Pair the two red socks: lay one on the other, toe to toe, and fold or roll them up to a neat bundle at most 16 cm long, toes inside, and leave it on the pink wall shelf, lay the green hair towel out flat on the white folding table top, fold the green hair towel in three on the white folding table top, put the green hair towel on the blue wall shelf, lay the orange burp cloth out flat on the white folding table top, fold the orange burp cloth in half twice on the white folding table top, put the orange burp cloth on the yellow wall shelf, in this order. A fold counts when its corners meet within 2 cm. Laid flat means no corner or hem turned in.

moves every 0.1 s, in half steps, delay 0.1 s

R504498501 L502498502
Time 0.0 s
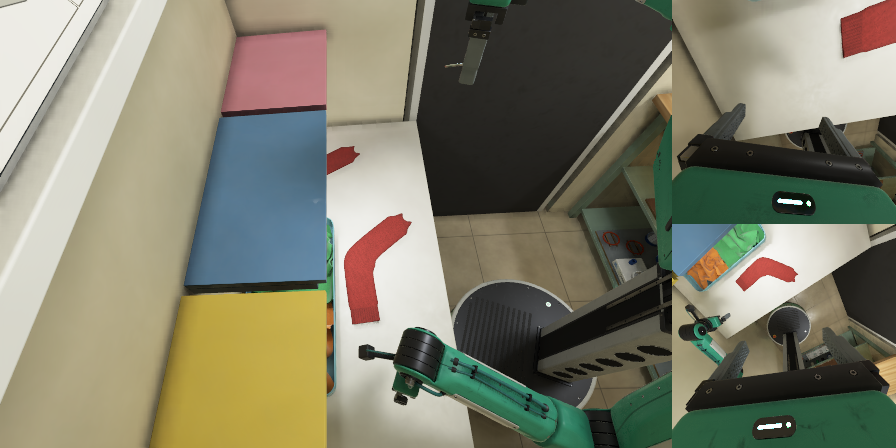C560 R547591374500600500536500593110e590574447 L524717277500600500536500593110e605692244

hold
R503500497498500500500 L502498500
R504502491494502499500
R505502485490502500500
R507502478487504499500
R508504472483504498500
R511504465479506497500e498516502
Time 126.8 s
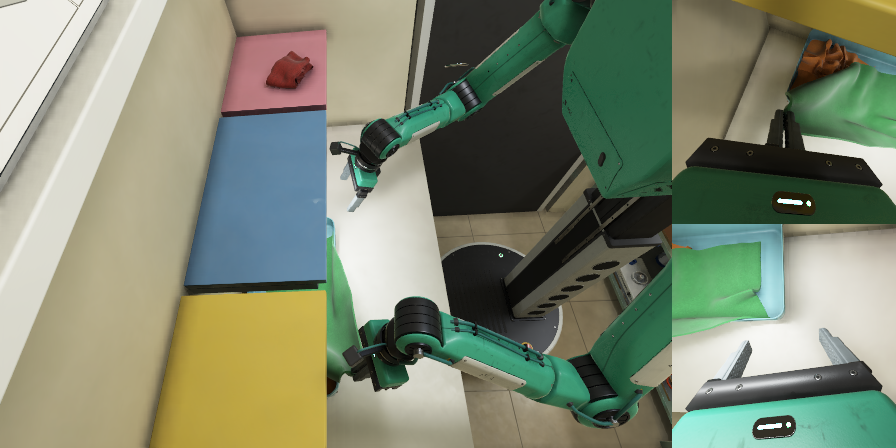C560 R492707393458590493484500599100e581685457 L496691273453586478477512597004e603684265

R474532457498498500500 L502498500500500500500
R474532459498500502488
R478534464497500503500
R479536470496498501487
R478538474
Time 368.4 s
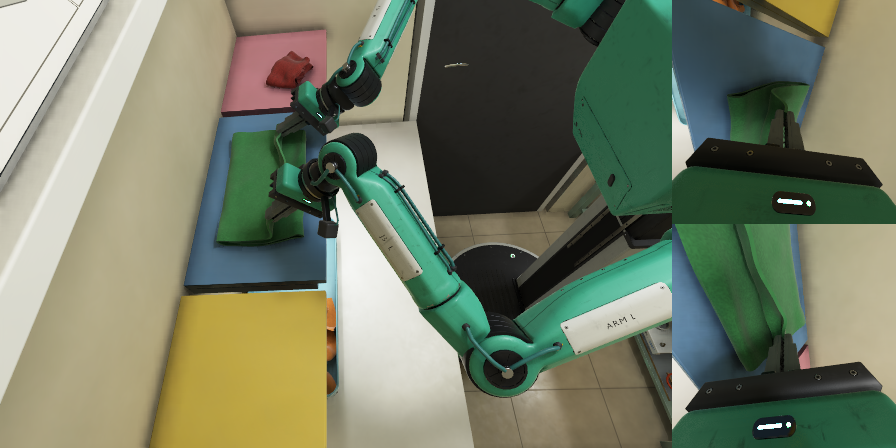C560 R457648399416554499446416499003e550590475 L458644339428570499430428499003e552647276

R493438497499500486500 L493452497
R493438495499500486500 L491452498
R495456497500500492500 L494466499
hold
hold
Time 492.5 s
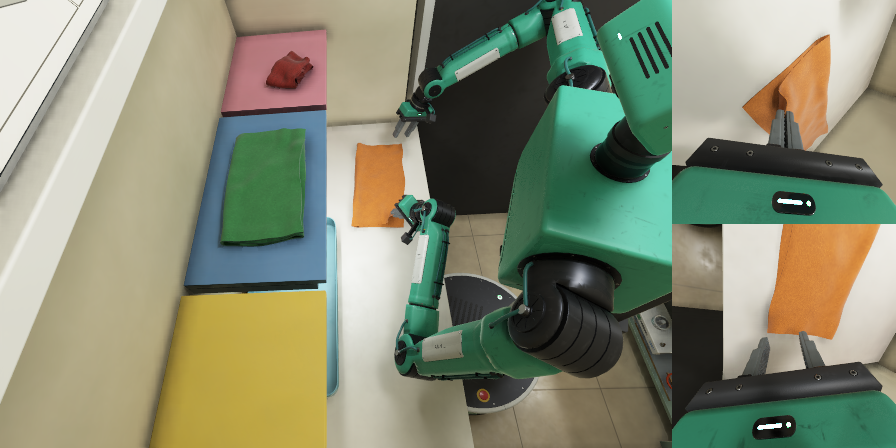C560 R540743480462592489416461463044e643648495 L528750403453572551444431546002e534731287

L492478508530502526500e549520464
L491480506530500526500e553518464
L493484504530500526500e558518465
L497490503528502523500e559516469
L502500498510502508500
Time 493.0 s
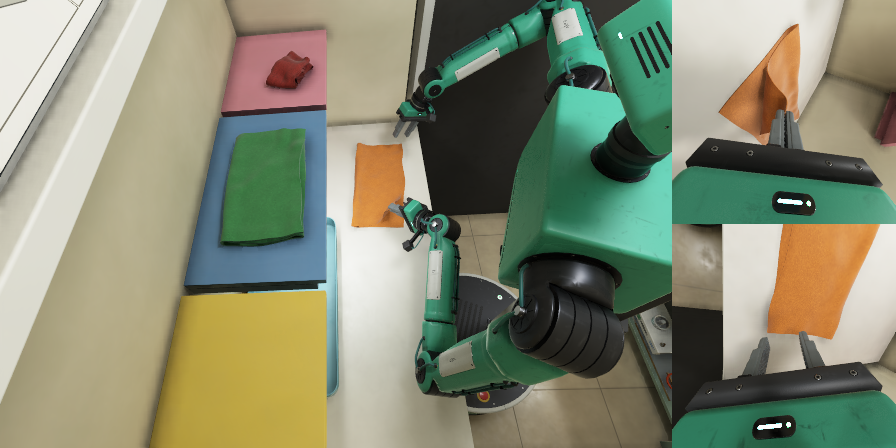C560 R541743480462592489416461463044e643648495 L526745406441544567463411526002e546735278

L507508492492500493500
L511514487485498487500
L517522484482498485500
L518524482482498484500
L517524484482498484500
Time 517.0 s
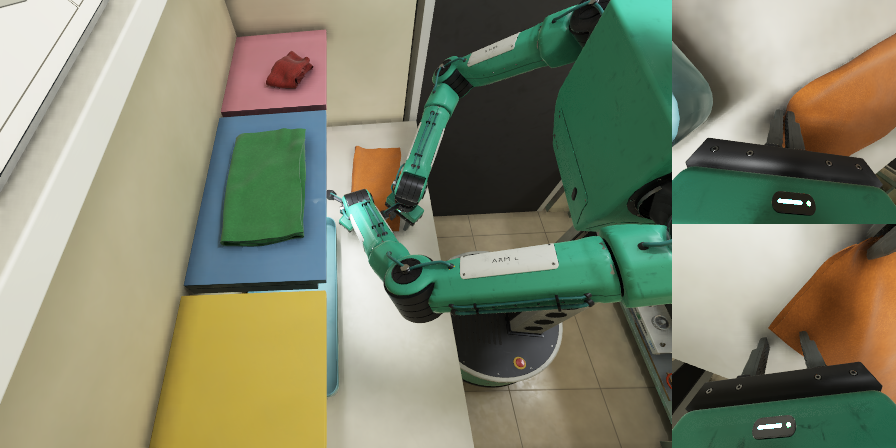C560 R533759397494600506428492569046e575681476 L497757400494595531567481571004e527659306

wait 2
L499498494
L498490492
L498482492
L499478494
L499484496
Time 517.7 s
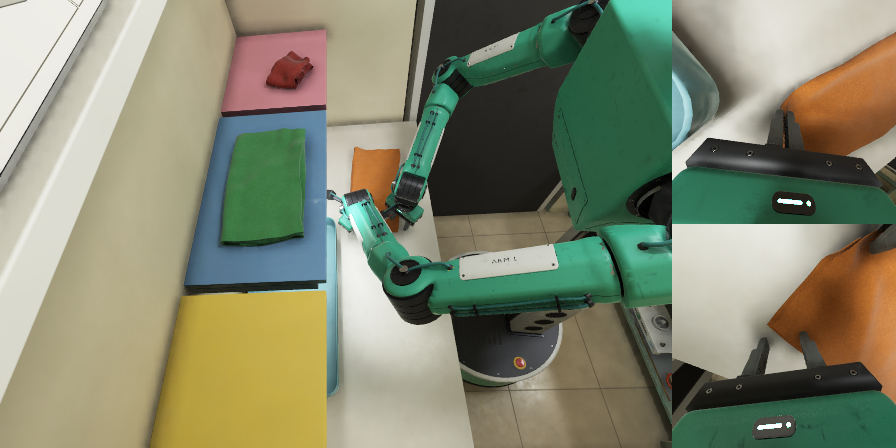C560 R533759397494600506428492569046e575681476 L496755399493595531567481572004e526658305

L502492498
hold
hold
R500496498493508506500
R496490493486514509500
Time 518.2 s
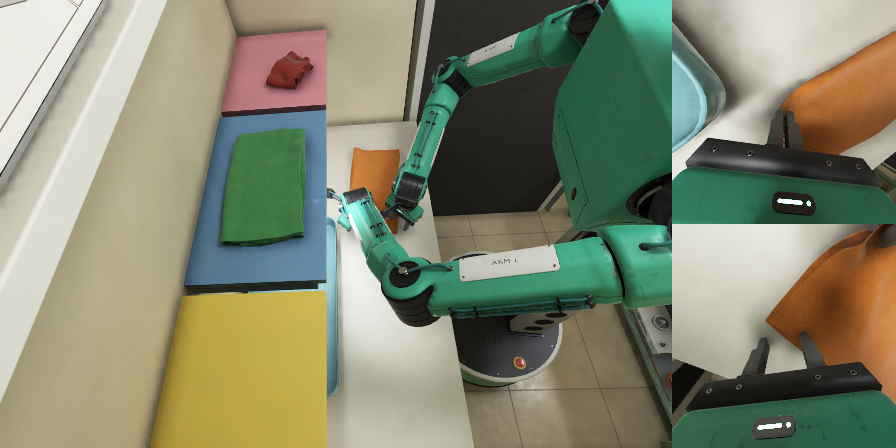C560 R533759397494600506428492569046e575681476 L496753399493595531567481572004e525657304

R492490481482516510500
R485492471482516510500
R483498469482516510500
R484500473484516510500
R492506483489510507500
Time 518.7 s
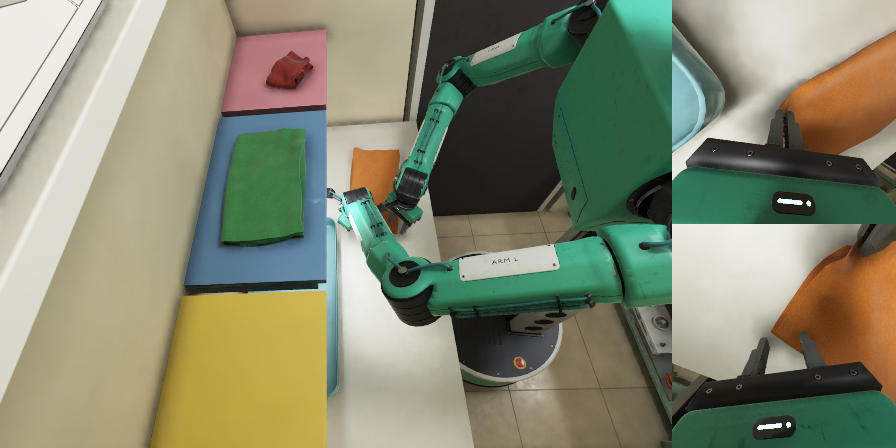C560 R530757393486599492439497579046e580683477 L496753399493595531567482572004e525657304

R498508492
R502506498
R503504497 L503498497
R508504492500498498500 L508500490500496500500
R515504486500494498500 L516500480500494500500
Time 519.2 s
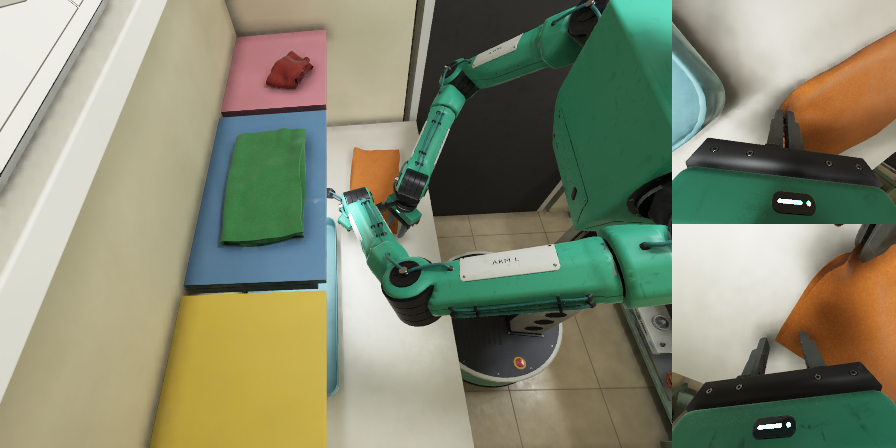C560 R529758391483598488442499582046e581685477 L496753399493595531567482572004e525657304

R526504478500488500500 L523500466500490500500e495494468
R535504472500486500500 L529498457500486500500
R543504464500482498500 L535498445500484500500
R547504461500482498500 L538498442500482500500
R533504472500488498500 L528500461
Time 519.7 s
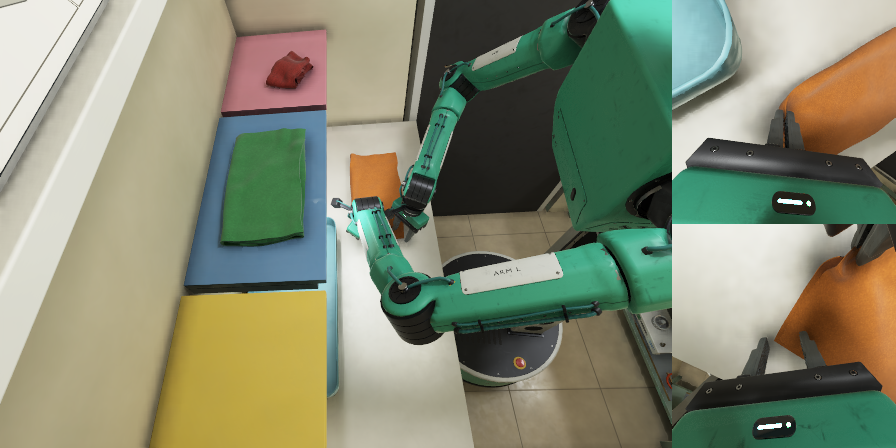C560 R535758385484598487435499576046e581686475 L502753390490595530560482578004e525656294

hold
L502500500
hold
hold
hold
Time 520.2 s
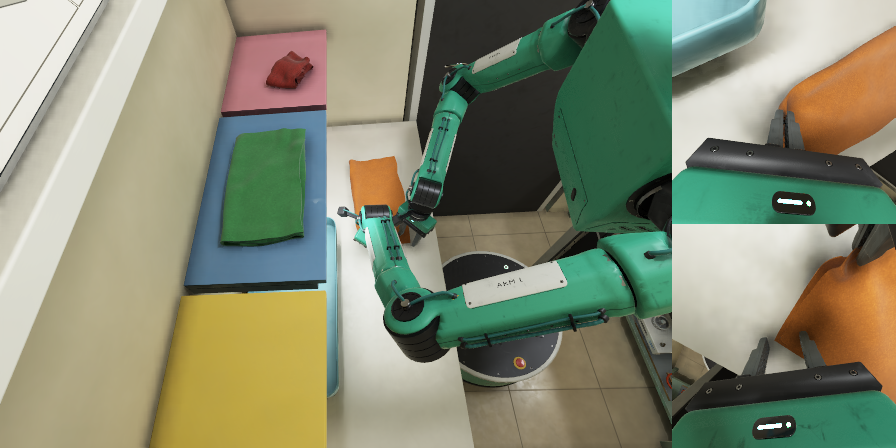C560 R538758382485598486431499572046e581687474 L505754385489595529556482581004e525656289

R526504480500490498500 L522498470500490500500
R547504461500482498500e494506483 L543498443500482500500
R561504450500480498500 L556500428502480500500
R561504450500482500500 L556500428500482500500e520506432
R561504452500482500500 L555500433500484500500
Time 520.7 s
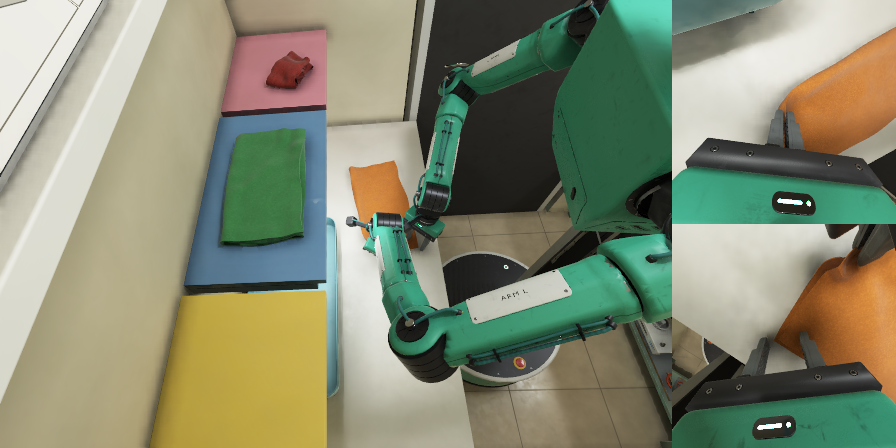C560 R545758376486598485425499566046e581688471 L512753376486595529548481586004e528657279

R559504452500484498500 L556500436500484500500
R556504455500486498500 L554500441500486498500
R552504458498486498500 L551500444500488498500e523506448
R547504463500488498500 L544500451500490500500
R542504466500490498500 L539500456500490500500
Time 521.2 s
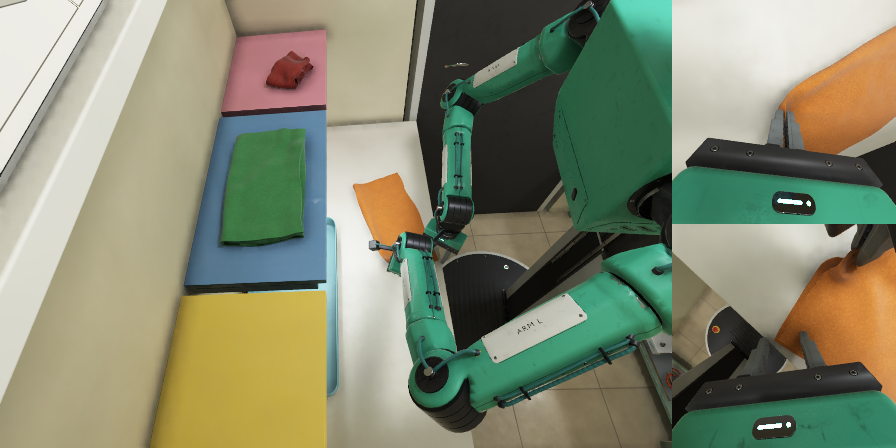C560 R559758365488598483416499555046e582693464 L526754360483595527536481591004e535660263

R535504472500492498500 L531500466500492500500
R530504479 L525500474
R520504489 L515500486498498500500
R510504498500498498500
hold
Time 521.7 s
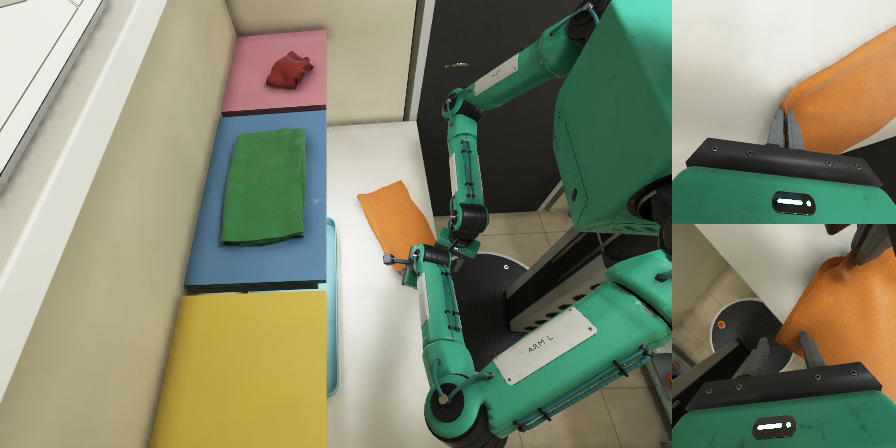C560 R566758358489598483414499550046e583696460 L533754352481595525531481593004e540661255

hold
hold
hold
R505498503505500505500e491496496
R503496505510498510500
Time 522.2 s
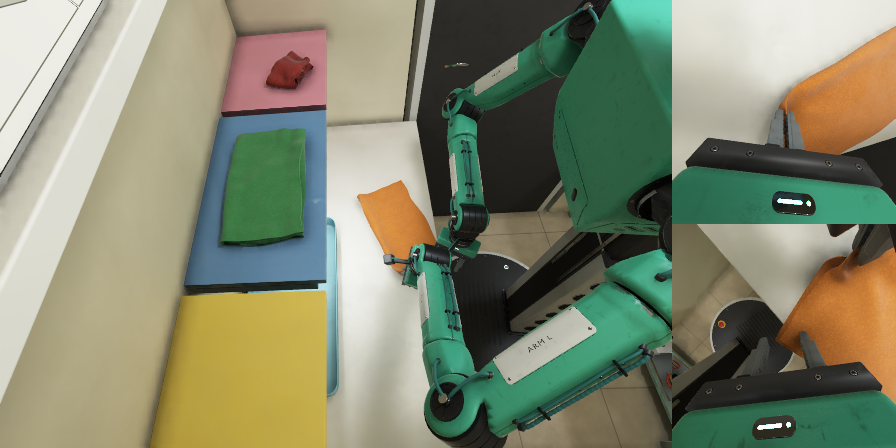C560 R566758358489598483413499550046e583696460 L533754352481595525531482593004e540661255

R501498504518496516500
R498502502524496523500
R498506500525496527500
R498508500525496527500
R496508501526498527500
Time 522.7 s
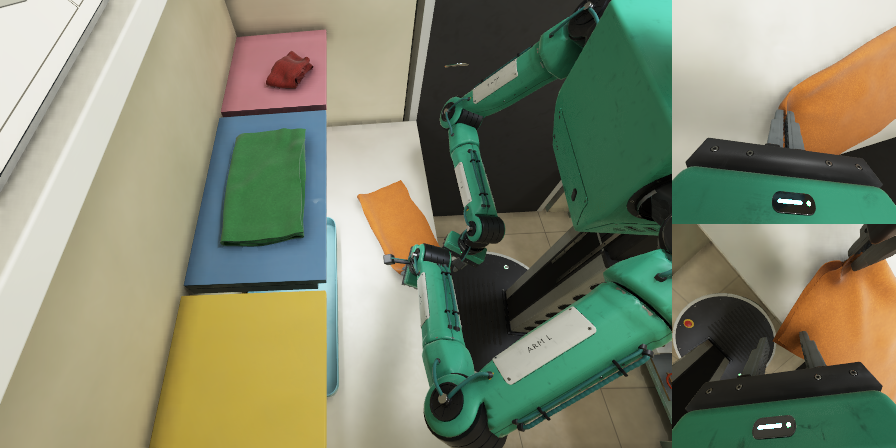C560 R566759359471596499414474545046e580697453 L533754352481595525531482593004e540661255

R492506502527498529500
R492504502527496529500
R492502502525496527496
R493500504521496522500
R493498504516498517494
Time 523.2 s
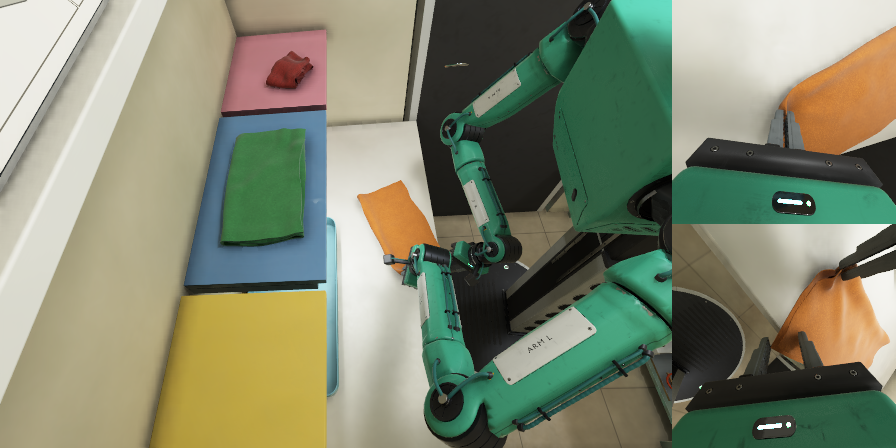C560 R564761359448583519423445533042e579700440 L533754352481595525531482593004e540661255

R497494503510500510500
R502490502505500505493
R506488501
R508486498498500500493
R508486498e492496500
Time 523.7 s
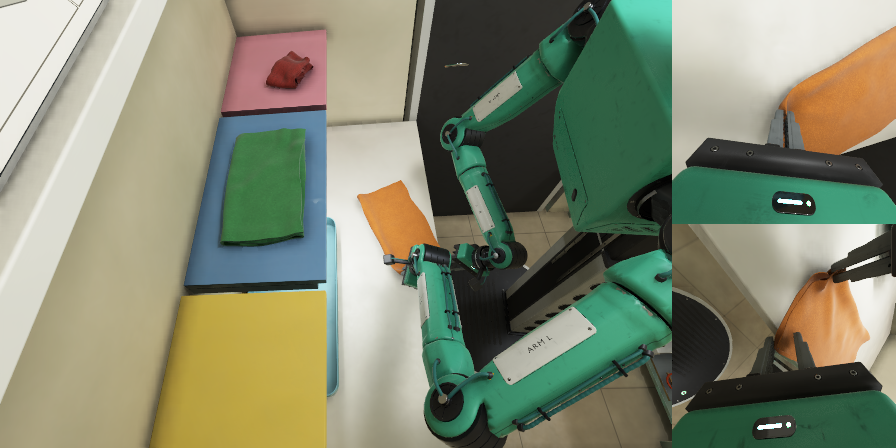C560 R563759359443579524427438529022e579700436 L533754352481595525531482593004e540661255

R506490501500500500496
R506492499
R508494498
hold
hold
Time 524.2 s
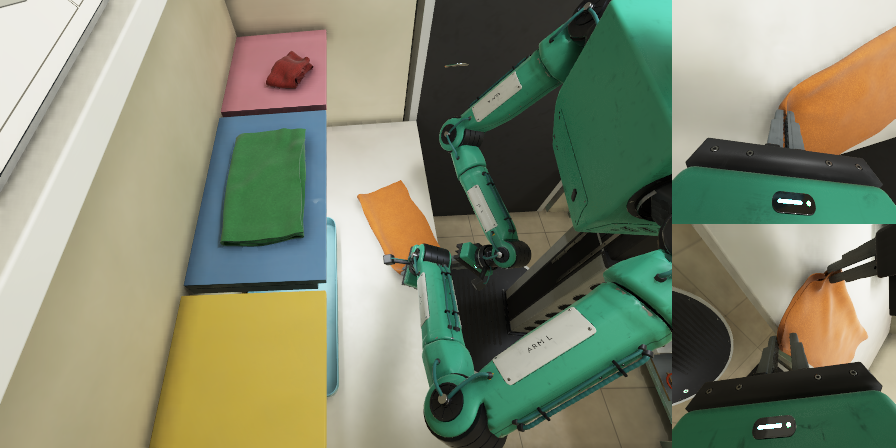C560 R565757359443579523427438529018e578700436 L533754352481595525531482593004e540661255

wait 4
R503498503
hold
hold
hold
R502502500500500500494
R504502499500500500490
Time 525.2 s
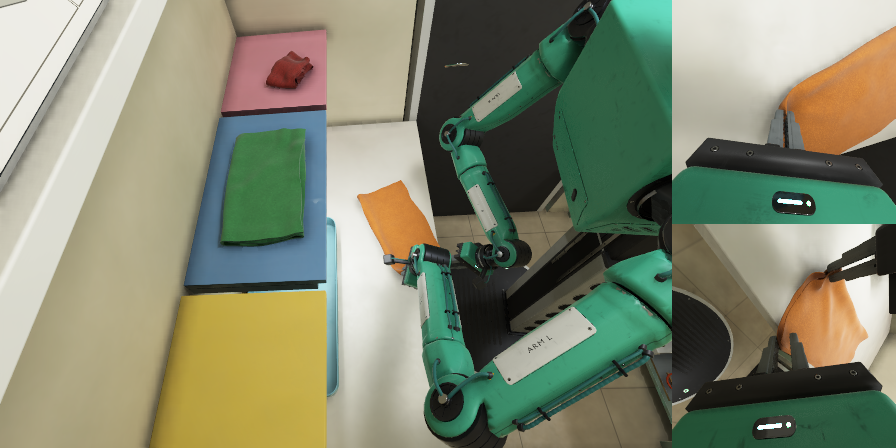C560 R565757359443579523427438529018e578700436 L533754352481595525531482593004e540661255

R506502499
R506502499500500500495
R506502499
R506504501
hold
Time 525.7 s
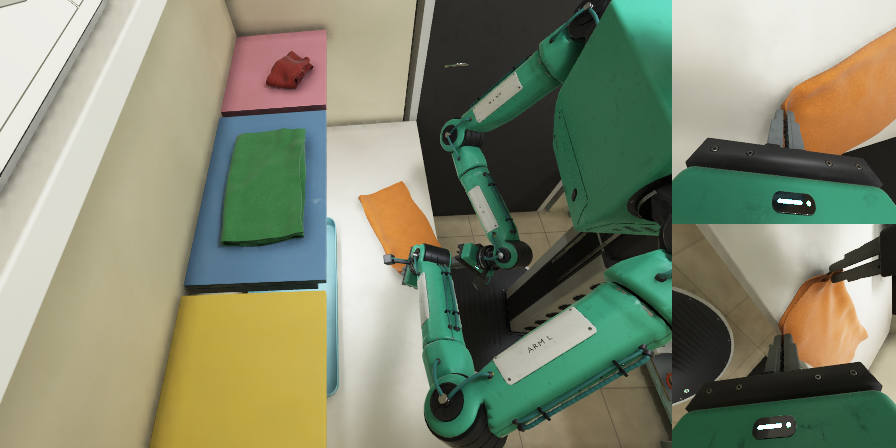C560 R565757358443578524427438529003e579700435 L533754352481595525531482593004e540661255

hold
hold
R501498496495502497500 L497496495497500497500
R497492488493504497500 L492494490494500493500
R492488481493504495500 L487492487492500490500
R488488476493506495500 L484492485492502490500e481470506
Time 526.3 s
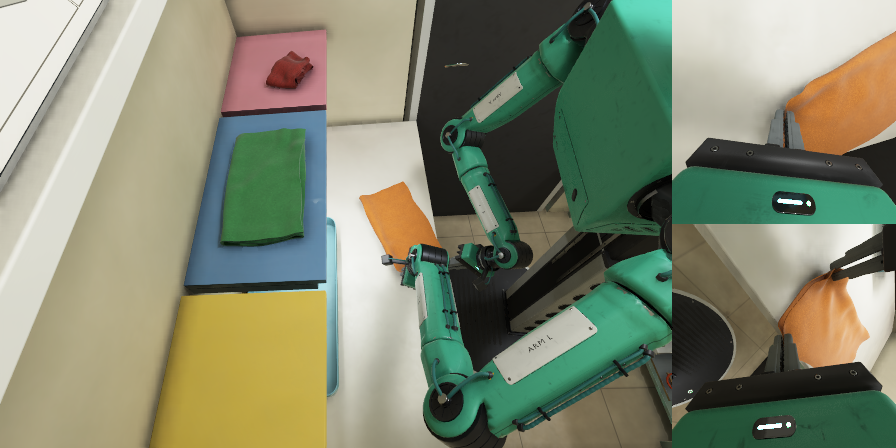C560 R565756357443579523427439531003e579700435 L532754351484596523531482594004e539660255

R488488472489508496500 L481490480492506493500
R487488468487512497500 L480490476491510498500
R485488462487514495500 L477492470492512500500
R482488457484514493500 L472490467492512500500
R479488453484514493500 L471490463492512500500
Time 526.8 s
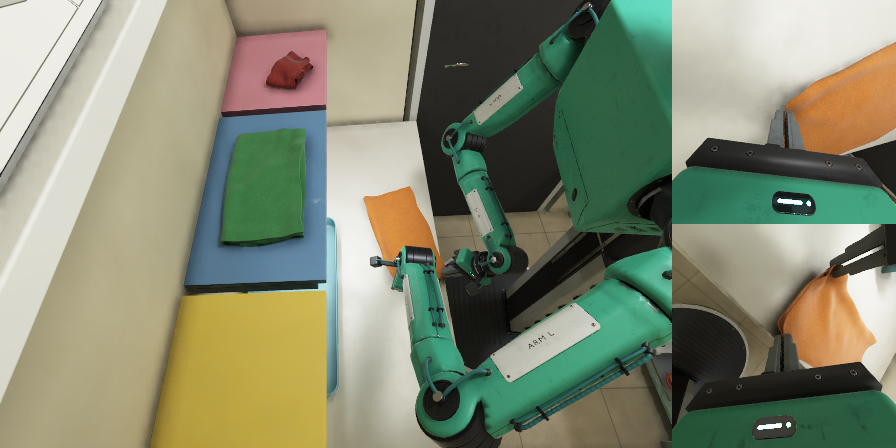C560 R561754349449584520428446543003e579701430 L527752345490598517536487592004e535653254

R480490455486514493500e495500470 L473490463492512502500
R483490459486514493500 L476490466490512502500e490470494
R486490464485514495500 L477488470490510502500
R489490470487510495500 L480488476492508502500
R492490475489508496500 L485488477493504504500
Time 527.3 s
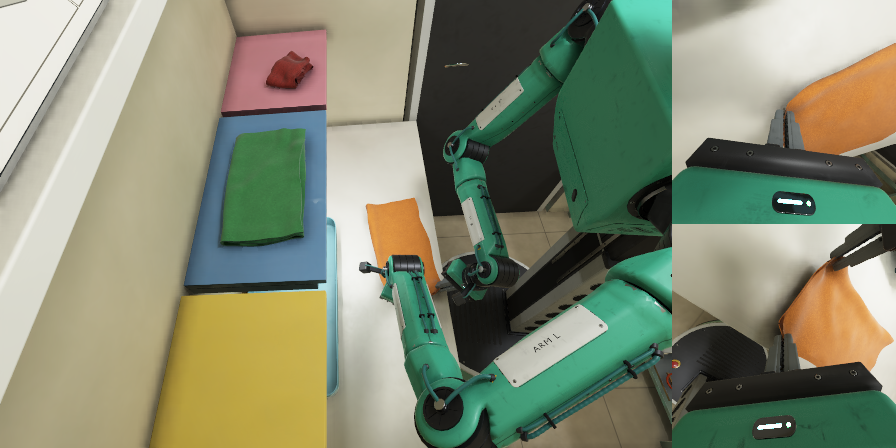C560 R556751338456588515431456558003e580701423 L521749336492599511546494589004e534645252

R497490478489508496500 L487488478493502506500
R500488482491508498500 L488488482493502506500
R502492489495504497500 L492492492
hold
L498498500498500502500
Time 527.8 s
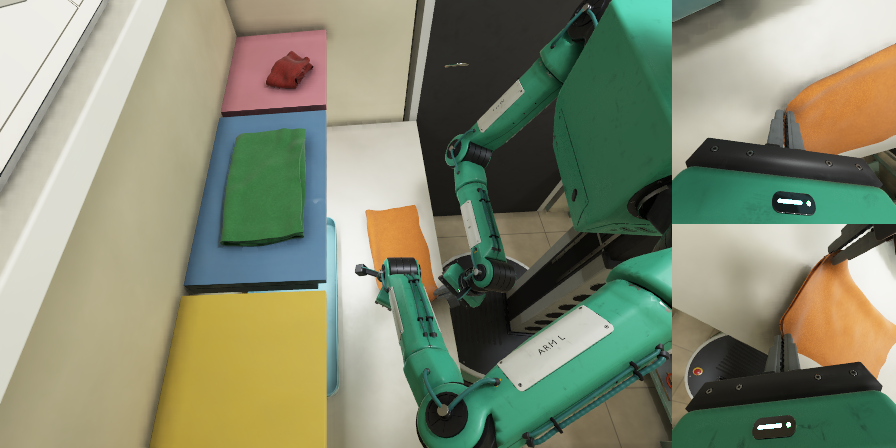C560 R554749332458590510435462566003e580701419 L518747331490599507548499588004e534643250

hold
hold
hold
R506484517493510504500 L498482517500492500500
R503468534484520510500 L497468531500484498500
R502460547481524515500 L495462542499480496500
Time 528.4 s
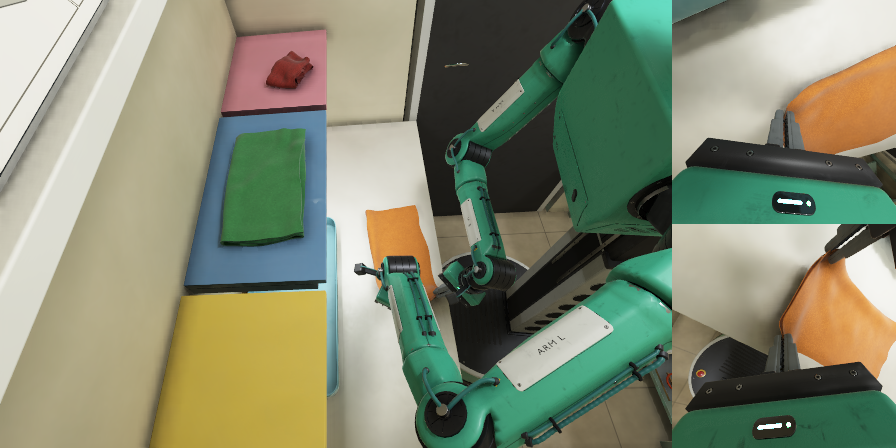C560 R553747334457590509439464570003e581702421 L518745332491599506545498589004e533642250

R501460549483524514500 L495462544501480496500e481492527
R499462549483524514500e511504549 L497462544501480496500
R499462549483524514500 L498462548502480498500
R500458553480526511500 L497460552500478498500
R499456558477526507500 L500460555498476498500
